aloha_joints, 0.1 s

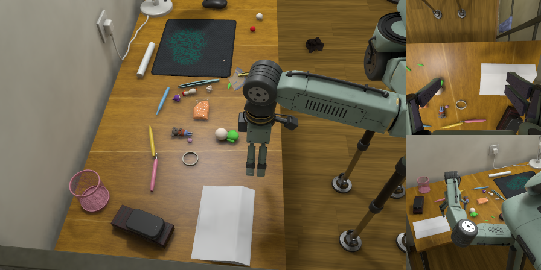R joints -96 111 79 107 -114 -93 -13, 583 278 146, 0 0 -100, 3 100 0, 120. Torso joints 540. Camera 615 789 888, 12 -60 -79, -99 -11 -7
[-1.670, 1.946, 1.383, 1.869, -1.985, -1.629, -0.219, 1.00, 0.540]

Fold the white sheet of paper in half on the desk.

done
